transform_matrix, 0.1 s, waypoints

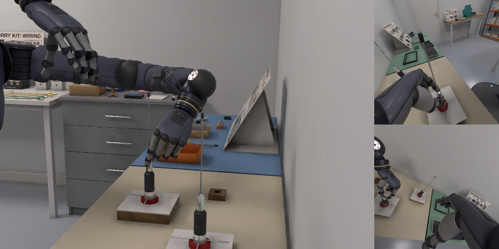R 509 -60 349, 0 0 -100, 100 0 0, 96, tips 15 -12 123, 21 106 124, 4 106 125, -13 107 122, -28 104 102. L 566 139 131, -43 -12 -90, -27 96 0, 2, tips 16 -34 124, 16 -58 125, 7 -45 63, -11 -43 56, -22 -42 51. Camera 1082 -709 450, -43 87 -23, 89 45 1
right matrix: 0.002 1.000 -0.001 0.509 1.000 -0.002 0.000 -0.060 0.000 -0.001 -1.000 0.349; gripper: 0.096; thumb: 0.015 -0.012 0.123; index: 0.021 0.106 0.124; middle: 0.004 0.106 0.125; ring: -0.013 0.107 0.122; little: -0.028 0.104 0.102
left matrix: -0.864 -0.266 -0.427 0.566 -0.238 0.964 -0.118 0.139 0.443 0.000 -0.897 0.131; gripper: 0.002; thumb: 0.016 -0.034 0.124; index: 0.016 -0.058 0.125; middle: 0.007 -0.045 0.063; ring: -0.011 -0.043 0.056; little: -0.022 -0.042 0.051

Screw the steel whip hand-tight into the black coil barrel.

right matrix: 0.001 1.000 -0.001 0.509 1.000 -0.001 0.001 -0.060 0.001 -0.001 -1.000 0.348
left matrix: -0.894 0.067 -0.443 0.566 0.059 0.998 0.032 0.138 0.444 0.003 -0.896 0.131; gripper: 0.000; thumb: 0.016 -0.049 0.118; index: 0.018 -0.043 0.119; ring: -0.011 -0.043 0.055
